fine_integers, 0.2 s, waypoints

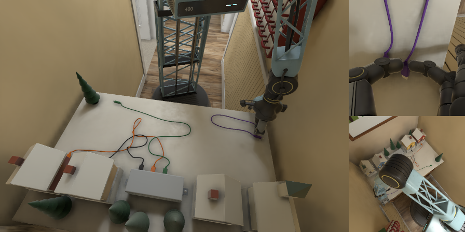R 655 155 34, 7 12 -99, -86 51 0, 8, tips 0 -18 159, 30 99 175, 0 13 159, -30 104 173. Base. Camera 923 -321 676, -52 15 -84, 24 97 2
65498,15527,3435,-14947,26215,1071,813,0,-1836,15892,3034,9907,17503,0,1306,15913,-3034,10434,17262,0,0,0

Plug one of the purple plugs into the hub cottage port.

65512,15585,3409,-14957,26227,1087,0,0,-836,15241,3034,9880,17518,0,169,15391,-3034,10766,17036,-4,0,-1
